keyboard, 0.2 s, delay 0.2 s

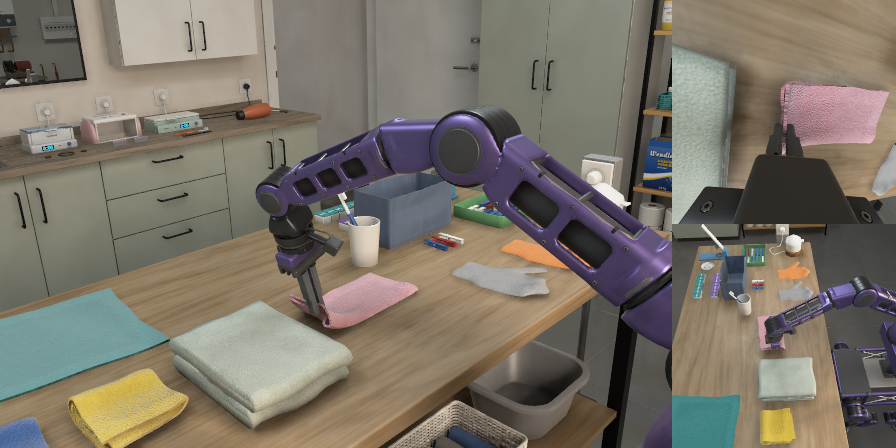R -54 507 988, 18 96 20, 63 -27 73, 5. Camera 554, -1 33 94, 100 4 0

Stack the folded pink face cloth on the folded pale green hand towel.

> a4 r11 i1 e1 l1 x5
